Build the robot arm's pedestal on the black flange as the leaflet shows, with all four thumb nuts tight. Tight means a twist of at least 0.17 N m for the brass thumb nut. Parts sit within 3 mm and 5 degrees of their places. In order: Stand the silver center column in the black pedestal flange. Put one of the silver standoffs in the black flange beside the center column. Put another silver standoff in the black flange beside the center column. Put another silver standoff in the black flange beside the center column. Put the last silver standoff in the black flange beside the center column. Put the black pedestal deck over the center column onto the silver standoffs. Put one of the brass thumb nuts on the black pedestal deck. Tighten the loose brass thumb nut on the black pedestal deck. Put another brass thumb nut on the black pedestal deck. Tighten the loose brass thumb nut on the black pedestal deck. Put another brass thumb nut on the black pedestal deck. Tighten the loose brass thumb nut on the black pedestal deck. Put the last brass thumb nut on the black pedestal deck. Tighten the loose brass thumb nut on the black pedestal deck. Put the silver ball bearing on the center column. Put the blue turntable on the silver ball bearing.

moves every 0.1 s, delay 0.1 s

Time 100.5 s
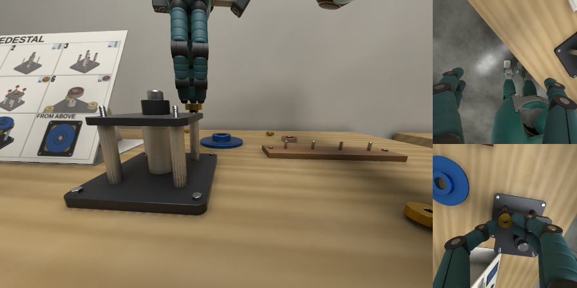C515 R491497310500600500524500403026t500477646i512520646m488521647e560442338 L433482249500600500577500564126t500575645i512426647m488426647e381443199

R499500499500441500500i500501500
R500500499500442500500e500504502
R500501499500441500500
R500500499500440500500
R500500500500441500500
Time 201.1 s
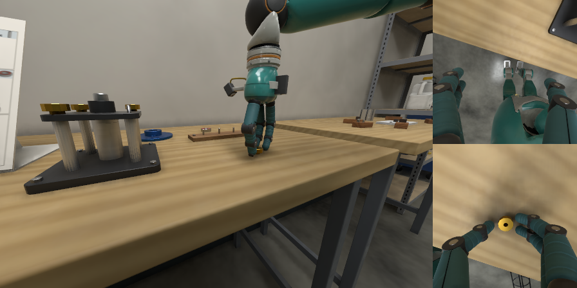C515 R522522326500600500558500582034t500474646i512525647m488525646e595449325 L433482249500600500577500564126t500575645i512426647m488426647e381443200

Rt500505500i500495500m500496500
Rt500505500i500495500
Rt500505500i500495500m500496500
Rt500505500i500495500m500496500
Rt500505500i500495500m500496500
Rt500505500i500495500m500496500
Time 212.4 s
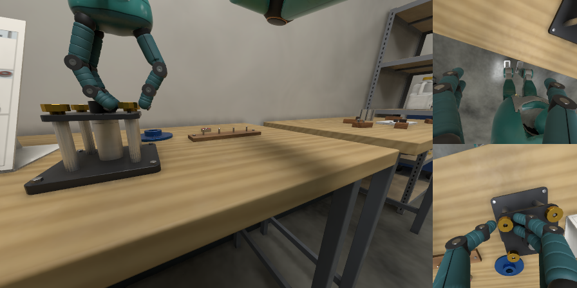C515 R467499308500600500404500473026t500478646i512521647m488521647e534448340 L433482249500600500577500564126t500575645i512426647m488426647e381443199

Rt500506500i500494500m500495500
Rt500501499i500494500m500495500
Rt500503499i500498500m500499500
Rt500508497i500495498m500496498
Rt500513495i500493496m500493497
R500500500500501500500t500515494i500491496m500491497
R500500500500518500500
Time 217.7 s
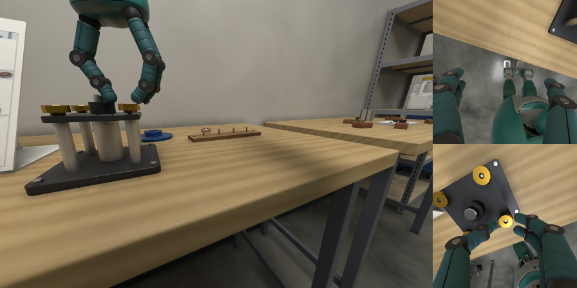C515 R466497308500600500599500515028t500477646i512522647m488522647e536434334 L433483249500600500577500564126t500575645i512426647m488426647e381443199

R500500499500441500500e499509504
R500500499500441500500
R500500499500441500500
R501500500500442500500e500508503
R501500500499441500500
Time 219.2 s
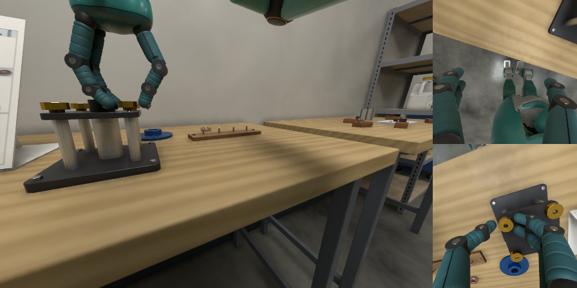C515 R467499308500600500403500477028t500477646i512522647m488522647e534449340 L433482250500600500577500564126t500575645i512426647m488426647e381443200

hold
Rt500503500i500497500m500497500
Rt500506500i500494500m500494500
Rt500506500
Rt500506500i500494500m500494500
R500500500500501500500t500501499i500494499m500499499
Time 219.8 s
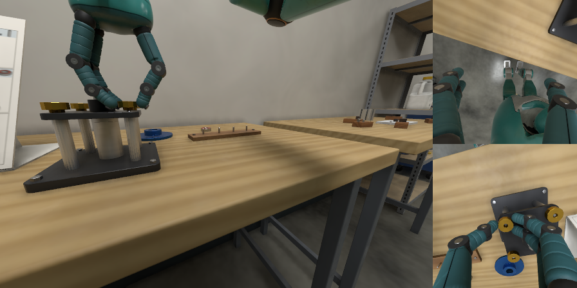C515 R467499308500600500404500473020t500481646i512518647m488518647e534449340 L433482250500600500577500564126t500575645i512426647m488426647e381443200

R500500500500518500500t500503499i500498499m500497499
R500500500500541500500t500508497i500496498m500494498
R500500500500555500500t500512495i500494497m500491497e502492498
R500500500500559500500t500512496i500493498
R500500500500559500500t500512496i500492498m500490497
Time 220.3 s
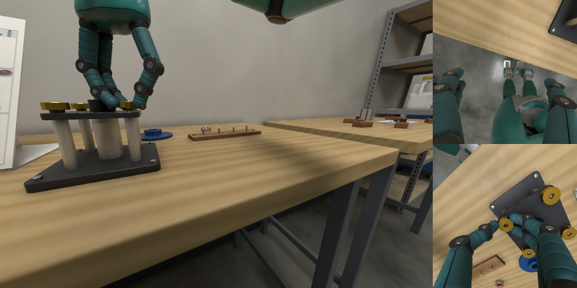C515 R467499308500600500403500524017t500482646i512516647m488517647e535447340 L433482249500600500577500564126t500575645i512426647m488426647e381443200

R500500500500559500500t500513495i500491497e501490497
R500500500500559500500t500513495m500489497
R500500500500558500500m500489496
R500500500500559500500e500492497
R500500500500559500500
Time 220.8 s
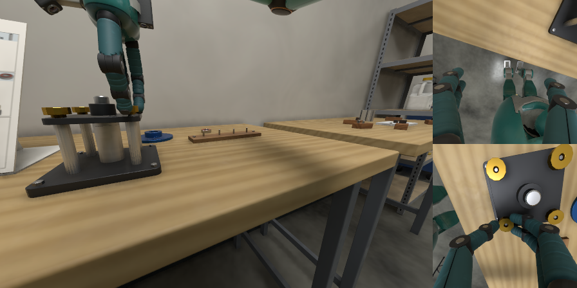C515 R467500308500600500479500598016t500483646i512516647m488517647e535444338 L433483249500600500577500564126t500575645i512426647m488426647e381444199

R500500500500558500500e501489496
R500500500500559500500
R500500500500559500500
R500500500500559500500e501490496
R500500500500559500500
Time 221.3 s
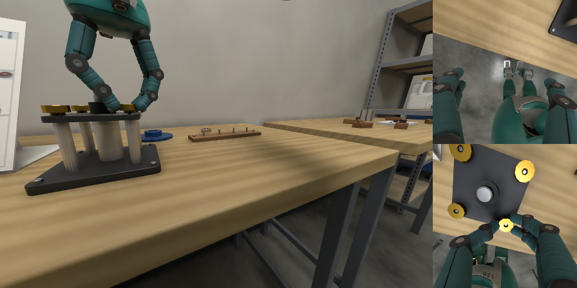C515 R466500308500600500578500562016t500483646i512516647m488516647e536439336 L433483249500600500577500564126t500575645i512426647m488426647e381443199

R501500500500559500500
R501500500500559500500e501489495
R501500500500559500500
R501500500500559500500
R501500500500559500500e502489495
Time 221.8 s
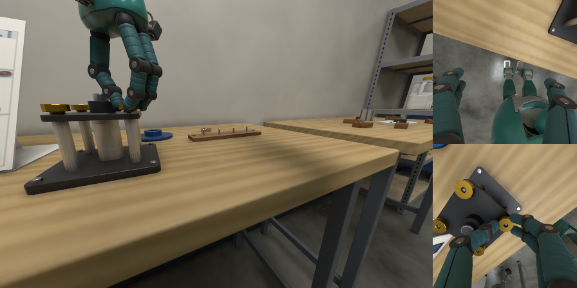C515 R466500309500600500590500457016t500483646i512516647m488516647e536433334 L433482249500600500577500564126t500575645i512426647m488426647e381443199

R501500500500559500500
R501500500500559500500
R501500500500558500500e501489494
R501500499500559500500
R500499499500559500500
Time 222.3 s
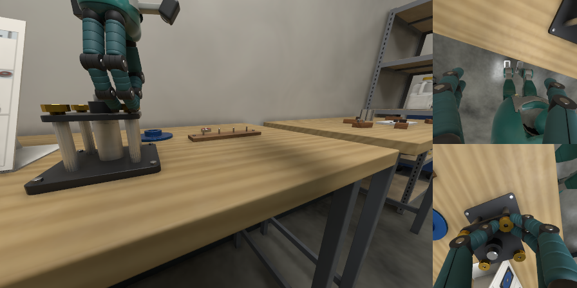C515 R467500309500600500501500400016t500483646i512516647m488517647e537427331 L433482249500600500577500564126t500575645i512426647m488426647e381443199

R500499499500558500500e499488492
R500500500500541500500
R500500500500517500500
hold
hold
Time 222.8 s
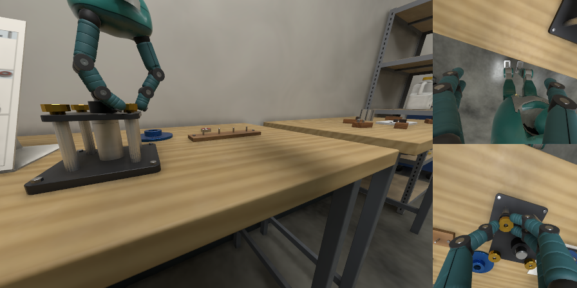C515 R467500309500600500428500431016t500483646i512516647m488516647e536423328 L433482249500600500577500564126t500575645i512426647m488426647e381443200

R500498500t500509497i500494498m500493498
R500496500500496500500t500502500i500499500m500498500
R499494500500475500500t500499500i500501500m500501500
R499493500500453500500t500498500i500502500m500502500
R499494500500444500500t500497499i500503499m500504499e501507505
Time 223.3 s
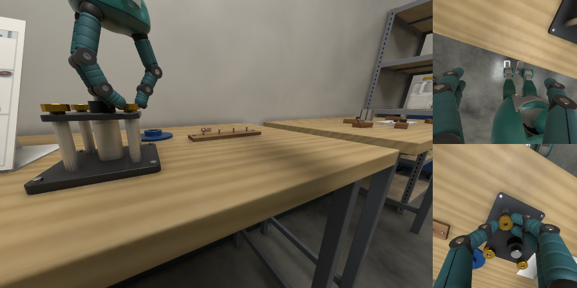C515 R467498309500600500448500415019t500481646i512517647m488517647e537423329 L433482249500600500577500564126t500575645i512426647m488426647e381443199

R500497501500441500500t500495500i500505500m500505500e500508505
R500499500500440500500t500496500
R499501500499441500500t500498500m500502500
R499500500500441500500e498510505
R500500499500442500500
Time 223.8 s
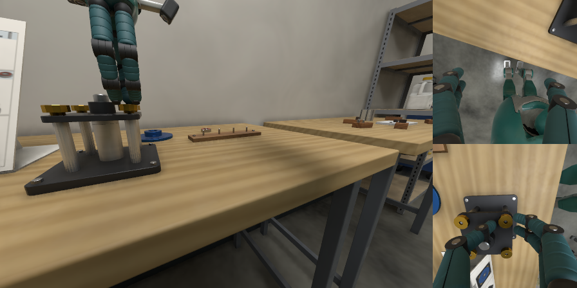C515 R466497309500600500553499415027t500477646i512521647m488522647e537429332 L433483249500600500577500564126t500575645i512426647m488426647e381443199

R500500499500442500500
R500500500500442500500e499509504
R500500500500441500500
R500500499500441500500
R500500499500441500500e500508504
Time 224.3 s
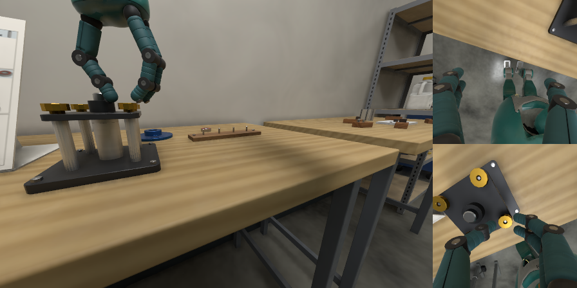C515 R466496309500600500600500510028t500477646i512522647m488522647e536434335 L433482249500600500577500564126t500575645i512426647m488426647e381443200

R500501499500441500500
R500500499500441500500
R500501499500440500500e500509504
R501500500500441500500
R501500500500441500500
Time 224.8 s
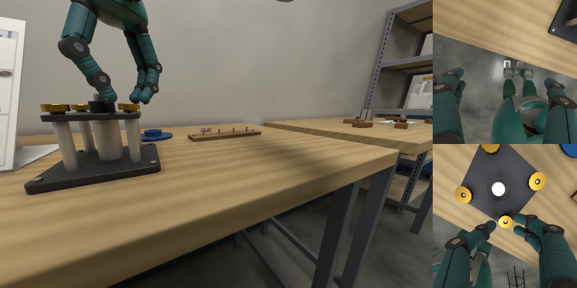C515 R466497308500600500535500594028t500477646i512522647m488522647e535439337 L433482249500600500577500564126t500575645i512426647m488426647e381443199

R501501500500441500500e499509503
R500500500500442500500
R501500500500441499500
R501501501500441499500e498508502
R500502501499441500500
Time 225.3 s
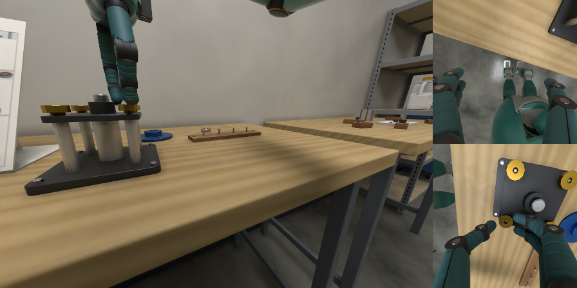C515 R467497308500600500432500573028t500477646i512522647m488522647e535445339 L433483249500600500577500564126t500575645i512426647m488426647e381443199

R500504501499441500500
R500506501500441500500e500510503
R501507501500445500500e500508502
R500504500500465500500
hold
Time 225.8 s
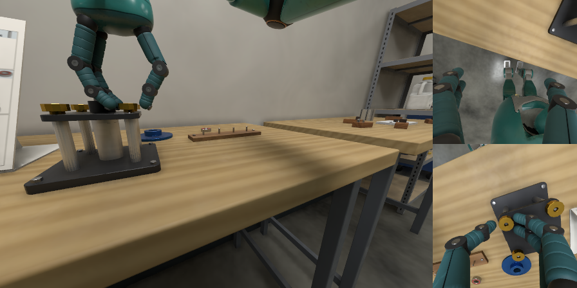C515 R467499309500600500402500478028t500477646i512522647m488522647e534450340 L433482249500600500577500564126t500575645i512426647m488426647e381443200

hold
R500500500500500500500
hold
Rt500505500i500495500m500495500
Rt500506500
Rt500506500i500495500m500495500
Rt500506500i500494500m500494500
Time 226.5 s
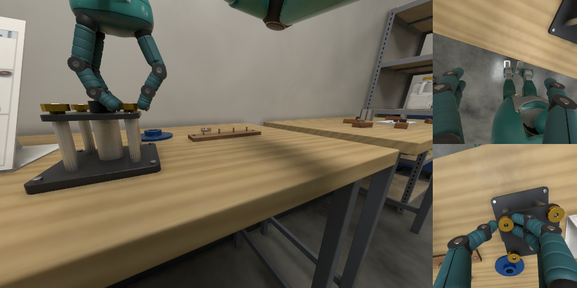C515 R467500309500600500404500473020t500481646i512518647m488518647e534450340 L433482249500600500577500564126t500575645i512426647m488426647e381443200

R500500500500504500500t500502499i500499499m500499499
R500500499500525500500t500506497i500495498m500496498
R500500499500547500500t500511495i500493497m500493497
R500500499500557500500t500514495i500491497m500490497e501491498
R500499499500558500500t500513495i500491497
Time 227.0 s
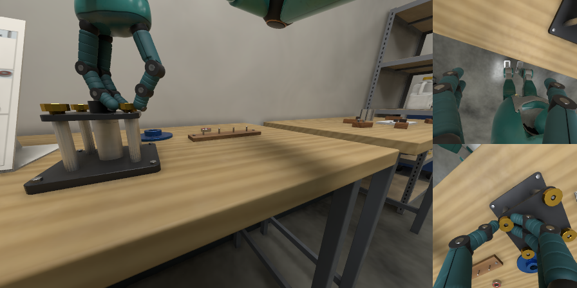C515 R467500308500600500402500521017t500483645i512517647m488517646e534450340 L433482249500600500577500564126t500575645i512426647m488426647e381443199

R499499499500559500500
R499499499500560500500e501490497
R499499500501559500500
R499499500501558500500
R499500500500559500500e501491497
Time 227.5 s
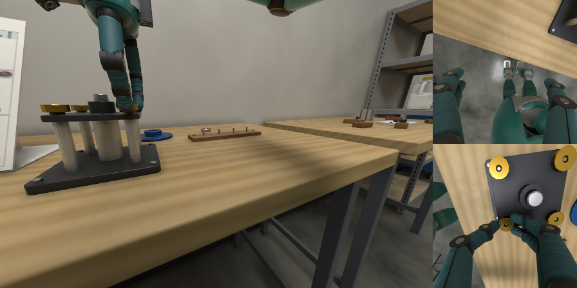C515 R467500308500600500475500597016t500483646i512517647m488517647e535445339 L433482249500600500577500564126t500575645i512426647m488426647e381443199

R499500501500559500500
R499499501500559500500
R500500501500559500500e502491497
R500500501500559500500
R500500501501559500500e501489496
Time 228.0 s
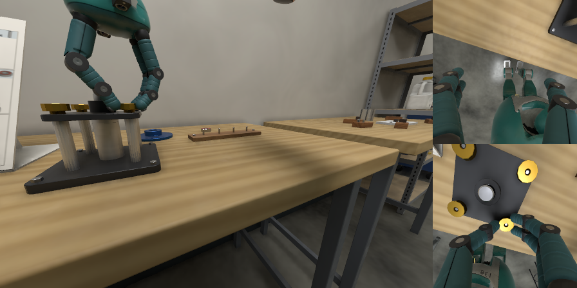C515 R466500308500600500576500565016t500483646i512517646m488517647e535440337 L433482249500600500577500564126t500575645i512426647m488426647e381443200

R500500501500559500500
R500500501500559500500
R501499501500559500500e501489495
R501500501500559500500
R501500500500558500500
